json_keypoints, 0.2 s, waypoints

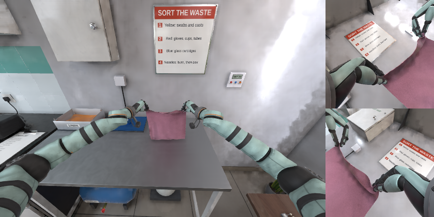R 665 -107 273, 65 32 -68, 61 31 73, 0, tips 12 37 105, 20 41 105, 5 42 106. L 666 112 274, 65 -32 -68, -62 30 -73, 0, tips 13 -33 106, 17 -44 106, 3 -43 107. Base. Head 1 27. Camera 111 2 598, 87 2 -50, 2 -100 0
{"right": {"points": [586.9, -145.1, 355.3, 659.2, -109.6, 265.8, 671.5, -103.5, 280.4], "thumb": [11.7, 36.8, 105.3], "index": [19.8, 40.8, 105.1], "middle": [4.7, 41.8, 106.2]}, "left": {"points": [588.0, 150.4, 356.0, 660.3, 114.6, 266.6, 672.6, 108.7, 281.1], "thumb": [13.3, -32.9, 106.1], "index": [17.3, -43.9, 105.8], "middle": [3.5, -42.7, 107.4]}, "base": [0.0, 0.0, 0.000], "head": [0.025, 0.473]}

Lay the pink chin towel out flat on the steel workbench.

{"right": {"points": [568.4, -146.4, 335.2, 639.5, -110.0, 245.1, 651.8, -103.7, 259.5], "thumb": [14.6, 58.5, 96.0], "index": [15.6, 27.7, 98.7], "middle": [4.1, 33.9, 101.2]}, "left": {"points": [569.2, 149.7, 335.5, 640.7, 113.8, 245.5, 653.0, 107.5, 259.9], "thumb": [15.1, -57.9, 96.4], "index": [16.2, -26.9, 97.8], "middle": [3.8, -31.7, 101.1]}, "base": [0.0, -0.2, 0.000], "head": [0.027, 0.474]}
